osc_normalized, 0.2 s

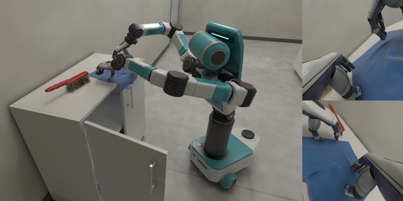R 507 -484 848, 1 0 -100, 94 -35 1, 46, tips 15 18 122, 21 78 123, 4 78 123, -12 78 120, -27 80 107. L 650 -371 827, 20 -35 -91, -46 79 -41, 48, tips 15 -16 122, 21 -79 123, 4 -79 123, -12 -79 120, -28 -81 107. Camera 909 729 1350, -39 -75 -54, -89 46 0

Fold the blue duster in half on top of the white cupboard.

[-0.171, -0.103, -0.007, 0.013, 0.000, -0.195, -0.02, 0.000, 0.000, 0.000, 0.000, 0.000, 0.000, 0.000, 0.000, 0.000, 0.000, 0.000, 0.000, 0.000, 0.000, 0.000, -0.001, 0.000, 0.000, 0.000, 0.000, 0.000, -0.12, 0.006, -0.003, -0.002, 0.000, 0.000, 0.000, 0.000, 0.000, 0.000, 0.000, 0.000, 0.000, 0.000, 0.000, 0.000]
